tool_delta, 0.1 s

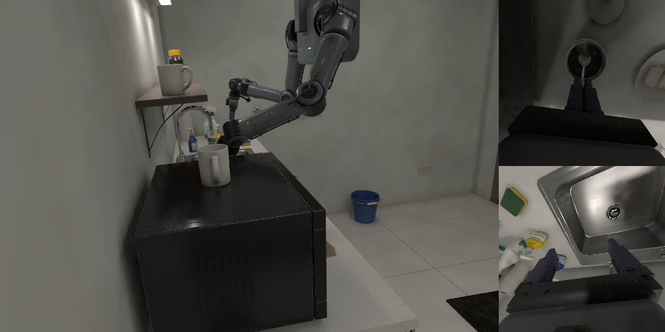R -138 346 2118, -23 96 17, 2 18 -98, 94. L -131 507 1224, -15 99 -3, -17 0 98, 7. Base. Camera 1509, -2 30 95, 100 8 0

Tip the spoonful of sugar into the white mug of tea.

R500500500 L501500502500512500493 B500500500
